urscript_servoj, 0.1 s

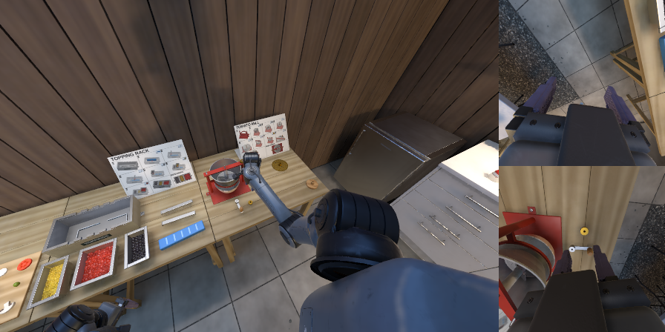R joints 4 14 40 91 32 -105 52, 326 -601 981, 0 0 -100, -82 57 0, 43. L joints 30 -9 -20 70 10 -101 12, 569 59 1015, 0 0 -100, 0 -100 0, 94. Torso joints 617. Base. Head -74 48. Camera 182 -76 1748, 19 -64 -74, -96 -28 0
servoj([0.0697, 0.2398, 0.6949, 1.5861, 0.5634, -1.8313, 0.9068]) # right
rq_move(137) # right
servoj([0.5181, -0.1638, -0.3453, 1.2241, 0.1758, -1.7672, 0.2069]) # left
rq_move(0) # left
set_torso([0.617])
set_base([0.000, 0.000, 0.0000])
set_head([-1.2892, 0.8373])

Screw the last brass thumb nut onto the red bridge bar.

servoj([0.0766, 0.2105, 0.7237, 1.5722, 0.4988, -1.7947, 0.7860]) # right
set_base([0.000, 0.000, -0.0004])
set_head([-1.2866, 0.8381])
